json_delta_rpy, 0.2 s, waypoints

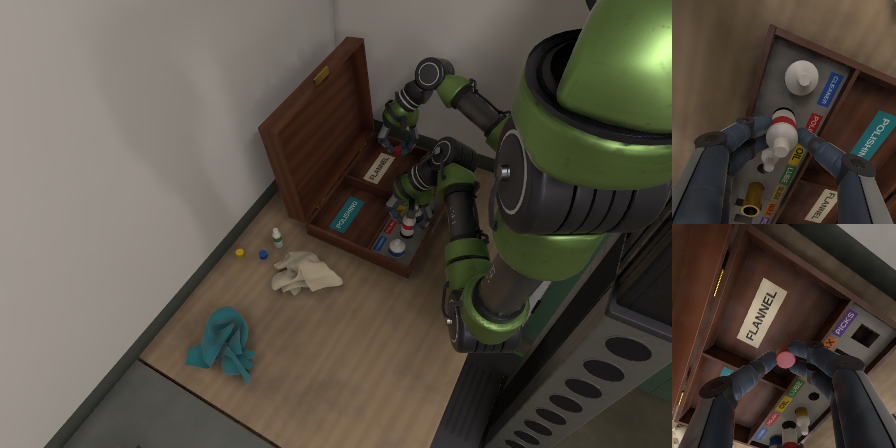R 455 -281 111, 0 0 -100, -82 -57 0, 10, tips 0 -15 145, 12 13 146, -12 12 146. L 334 -88 86, 0 0 -100, 97 26 0, 23, tips 0 20 145, 12 -20 147, -12 -19 146. Base. Camera 114 593 983, 33 -52 -79, -87 -49 -3

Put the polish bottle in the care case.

{"right": {"position": {"x": 0.0, "y": 0.1, "z": 0.0}, "rotation": {"roll": 0.0, "pitch": -0.1, "yaw": 0.0}, "grip": 0.00, "thumb": {"thumb_x": 0.0, "thumb_y": 13.2, "thumb_z": -5.2}, "index": {"index_x": 0.0, "index_y": -13.2, "index_z": -5.9}, "middle": {"middle_x": 0.0, "middle_y": -10.5, "middle_z": -4.6}}, "left": {"position": {"x": 0.9, "y": -1.1, "z": -6.2}, "grip": 0.06, "thumb": {"thumb_x": 0.0, "thumb_y": -14.0, "thumb_z": -5.0}, "index": {"index_x": 0.0, "index_y": 12.7, "index_z": -4.0}, "middle": {"middle_x": 0.0, "middle_y": 11.8, "middle_z": -3.9}}}
